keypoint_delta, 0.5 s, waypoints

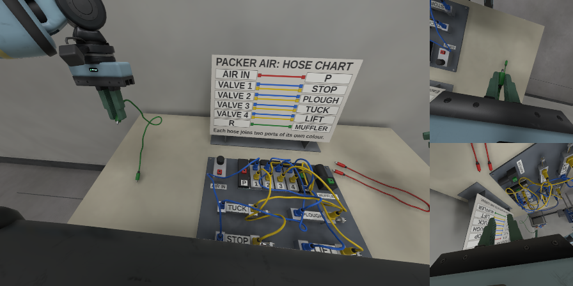R 551 272 239, -67 67 32, -43 0 -90, 25. L -257 241 302, -2 94 -33, -100 0 5, 13. Base. Head 5 50. Camera 522, 0 76 64, 100 0 0

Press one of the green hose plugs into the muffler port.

R500499500 L496385471515513579490513573 B500500500
